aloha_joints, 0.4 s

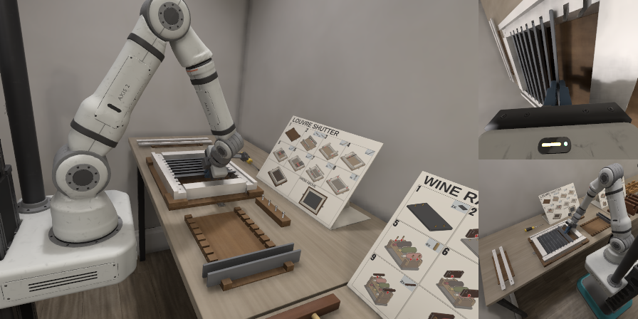R joints -6 24 130 69 49 -55, 442 197 57, -3 71 -71, 3 -71 -71, 5. Torso joints 429. Base. Camera 126 -706 445, 41 85 -32, 91 -41 9
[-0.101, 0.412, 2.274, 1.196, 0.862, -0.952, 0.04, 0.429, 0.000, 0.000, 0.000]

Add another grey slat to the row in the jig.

[-0.119, 0.429, 2.275, 1.225, 0.846, -0.975, 0.00, 0.429, 0.000, 0.000, 0.000]
